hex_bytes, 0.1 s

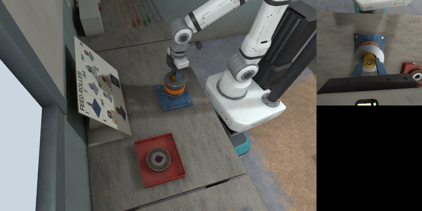R 85 646 613, 0 100 0, 38 0 -92, 36. Base. Camera 806, 1 82 57, 100 -1 0

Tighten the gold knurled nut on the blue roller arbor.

800800800801800653899800800800
